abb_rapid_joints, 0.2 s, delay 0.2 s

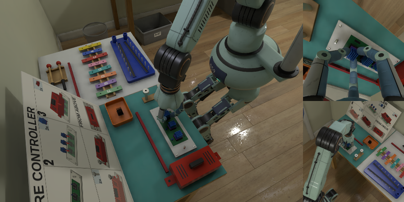R joints -28 24 104 -8 43 -65, 406 226 840, 0 0 -100, -14 99 0, 19, tips 0 -17 146, 15 9 146, -16 9 146. Torso joints 185. Camera 573 555 1420, -19 -56 -81, -94 33 -1
MoveAbsJ [-28.1,23.9,104.2,-7.7,42.6,-64.6], vmax, fine, tool0;
g_MoveTo 19.1;
Set_thumb [0.0,-16.8,145.8];
Set_index [14.9,8.7,146.2];
Set_middle [-16.0,9.4,145.6];
Set_torso [184.5];

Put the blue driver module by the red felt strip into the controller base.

MoveAbsJ [-28.0,24.5,104.3,-7.7,42.0,-64.6], vmax, fine, tool0;
g_MoveTo 4.1;
Set_thumb [0.0,-2.9,138.8];
Set_index [-2.1,-2.3,135.2];
Set_middle [1.0,-0.6,135.6];
